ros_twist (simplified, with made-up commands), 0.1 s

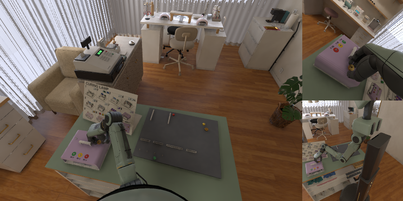R 594 225 111, 0 2 -100, 32 95 2, 23, tips 19 35 149, 31 77 150, 8 77 150, -13 48 80. Base. Camera 110 -13 921, 69 -11 -72, -16 -99 0

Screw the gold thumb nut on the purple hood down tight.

twist: {linear: {x: 0.000, y: 0.000, z: 0.000}, angular: {x: 0.04, y: -0.01, z: -1.34}}
gripper: {position: 0.022}
thumb: {thumb_x: 0.006, thumb_y: 0.030, thumb_z: -0.010}
index: {index_x: 0.000, index_y: 0.000, index_z: 0.000}
middle: {middle_x: 0.000, middle_y: -0.011, middle_z: -0.009}
ring: {ring_x: 0.000, ring_y: 0.000, ring_z: -0.010}
cmd_vel: {linear: {x: 0.000, y: 0.000}, angular: {z: 0.00}}
